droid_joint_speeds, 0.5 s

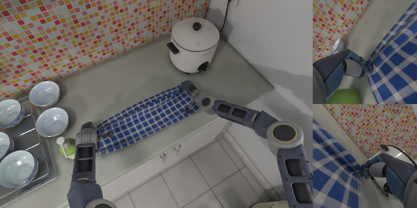R joints 45 97 60 63 -15 -18 -59, 942 -297 875, 52 0 -86, 86 0 52, 0, tips 11 41 104, 19 43 106, 3 42 106, -10 39 103. L joints 22 85 38 49 117 -21 -155, 939 201 866, 1 -2 -100, -100 0 -1, 0, tips 12 -30 105, 18 -42 105, 3 -42 106, -11 -38 102. Torso joints 658. Camera 503 102 1759, 42 -23 -88, -49 -87 0

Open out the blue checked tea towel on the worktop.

[0.00, 0.00, 0.00, 0.00, 0.00, 0.00, 0.00, 1.00, 0.000, 0.000, 0.000, 0.000, 0.000, 0.000, 0.000, 0.000, 0.000, 0.000, 0.000, 0.000, 0.00, 0.01, 0.02, -0.03, 0.01, -0.02, -0.03, 0.54, -0.013, 0.125, 0.054, 0.005, -0.101, 0.031, -0.003, -0.070, 0.017, -0.003, -0.056, 0.002, 0.000]
